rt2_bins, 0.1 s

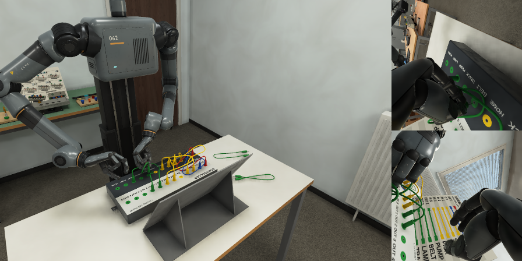R 347 -194 175, 67 35 -65, 19 77 61, 25, tips 17 26 123, 25 67 125, 6 67 124, -13 40 67. L 274 -48 98, 53 5 -85, 10 99 12, 0, tips 17 -36 124, 24 -49 124, 6 -57 126, -13 -42 60. Base. Camera 1104 -448 763, -68 57 -46, 63 77 2

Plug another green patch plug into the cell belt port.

0 128 128 128 128 128 128 189 128 128 128 128 128 128 128 128 128 128 128 128 128 128 127 128 128 128 255 128 128 128 128 128 128 128 128 128 128 128 128 128 128 128
